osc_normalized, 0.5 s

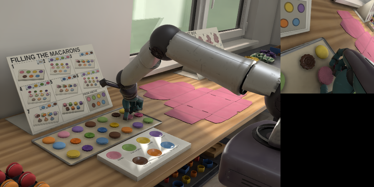R 719 -210 9, 0 -1 -100, 41 -91 1, 31, tips 15 15 108, 16 79 108, 6 43 74, -10 40 66, -21 39 60. Camera -111 797 599, 57 -74 -34, -77 -63 7

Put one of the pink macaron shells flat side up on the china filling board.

[-0.001, 0.002, -0.044, 0.000, 0.000, 0.000, 0.35, 0.000, 0.000, 0.000, 0.000, 0.000, 0.000, 0.000, 0.000, 0.000, 0.000, 0.000, 0.000, 0.000, 0.000, 0.000]
